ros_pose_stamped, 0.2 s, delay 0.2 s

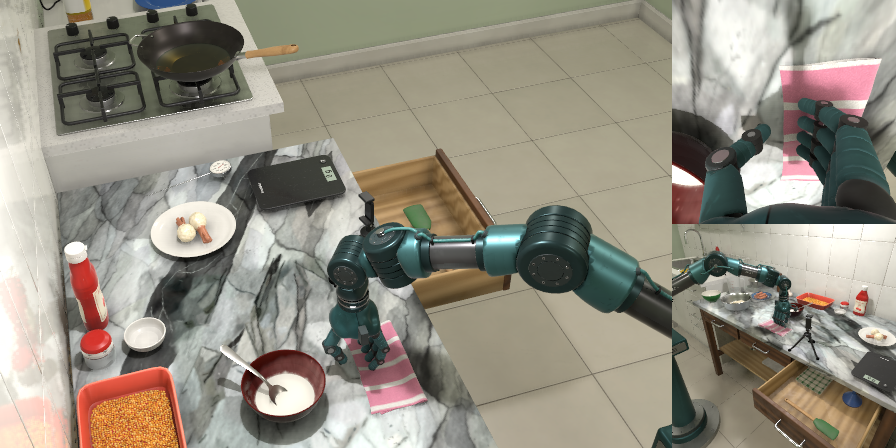R 625 -432 830, -1 0 -100, -100 0 1, 32, tips 0 -26 144, 35 24 147, 12 24 146, -12 24 147, -35 24 146. Camera 942 623 2106, -20 -73 -65, -96 29 -3
pose: {position: {x: 0.6254, y: -0.4320, z: 0.8297}, orientation: {x: 0.706, y: -0.708, z: -0.001, w: 0.003}}
gripper: {position: 0.0320}
thumb: {thumb_x: 0.0000, thumb_y: -0.0261, thumb_z: 0.1444}
index: {index_x: 0.0345, index_y: 0.0239, index_z: 0.1466}
middle: {middle_x: 0.0115, middle_y: 0.0242, middle_z: 0.1463}
ring: {ring_x: -0.0115, ring_y: 0.0239, ring_z: 0.1467}
little: {little_x: -0.0345, little_y: 0.0240, little_z: 0.1465}

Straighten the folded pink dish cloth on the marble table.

pose: {position: {x: 0.6340, y: -0.4451, z: 0.8293}, orientation: {x: 0.706, y: -0.708, z: -0.001, w: 0.003}}
gripper: {position: 0.0323}
thumb: {thumb_x: 0.0000, thumb_y: -0.0266, thumb_z: 0.1443}
index: {index_x: 0.0345, index_y: 0.0240, index_z: 0.1465}
middle: {middle_x: 0.0115, middle_y: 0.0243, middle_z: 0.1462}
ring: {ring_x: -0.0115, ring_y: 0.0240, ring_z: 0.1467}
little: {little_x: -0.0345, little_y: 0.0241, little_z: 0.1464}
